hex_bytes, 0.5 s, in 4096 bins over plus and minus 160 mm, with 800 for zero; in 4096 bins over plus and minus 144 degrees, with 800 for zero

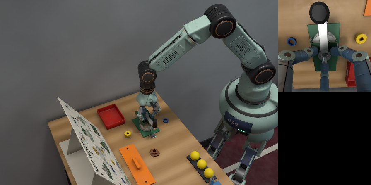R 32 1038 1049, 1 100 -1, -99 1 11, 30, tips 0 -24 145, 19 11 145, -21 12 145. Base. Camera 1118, 0 65 76, 100 0 0

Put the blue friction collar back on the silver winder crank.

7596BB57C8017FA7F9BDC80079583889185A84A77884A84A800800800
